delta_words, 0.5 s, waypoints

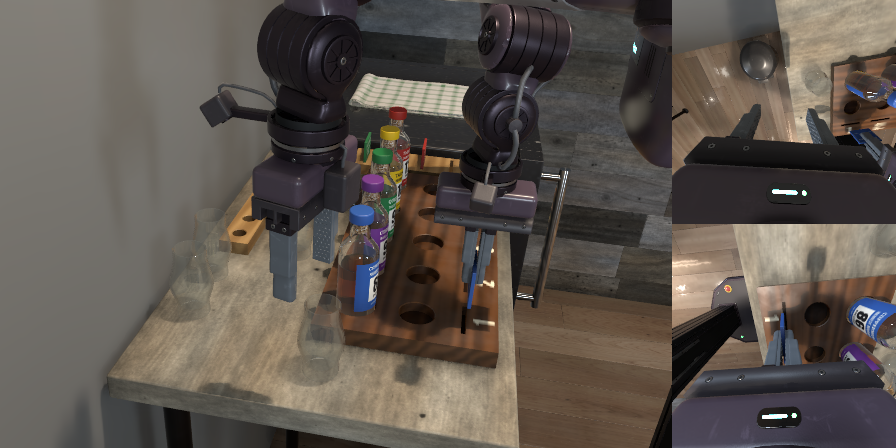R 188 459 715, 0 100 0, -98 0 19, 4. L -15 358 553, 0 100 0, 45 0 89, 66. Base. Camera 1414, 2 49 87, 100 -4 0

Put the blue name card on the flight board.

R left 2 down 24 near 8 tipaway 0 close 3 L up 1 away 1 tipaway 0 B500500500
